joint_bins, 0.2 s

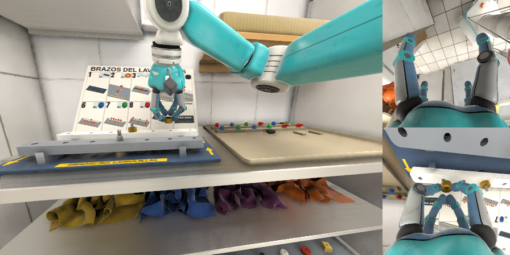R joints 78 49 -51 117 68 -111 50, 476 -195 92, 40 -17 -90, 85 43 30, 15, tips 0 -20 122, 20 0 123, 0 9 118, -8 0 118. L joints 80 100 -51 136 -63 94 -32, 296 340 127, -1 0 -100, 0 -100 0, 126, tips 0 73 123, 73 0 123, 0 -73 123, -73 0 123. Torso joints 362. Base. Head -34 12. Camera 155 -52 127, 81 -55 -20, -56 -83 0

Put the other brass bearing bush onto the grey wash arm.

162 101 96 98 149 122 151 0 128 128 128 128 128 128 128 128 128 128 128 128 128 128 128 128 128 128 128 255 128 128 128 128 128 128 128 128 128 128 128 128 128 128 128 128 128 128
